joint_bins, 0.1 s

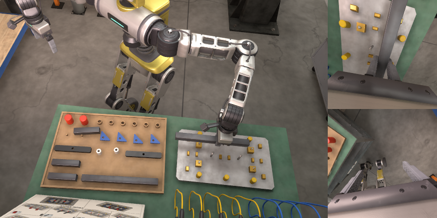R joints 82 53 -57 123 -78 115 -109, 343 -212 226, 0 0 -100, 0 -100 0, 110. L joints 92 129 -93 108 -92 88 -75, 141 589 101, 0 0 -100, -80 -59 0, 25. Torso joints 411. Base. Camera 639 666 1032, -42 -31 -85, -66 75 6

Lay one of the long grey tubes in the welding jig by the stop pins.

128 128 128 128 128 128 128 255 130 133 125 120 127 126 115 0 128 128 128 128
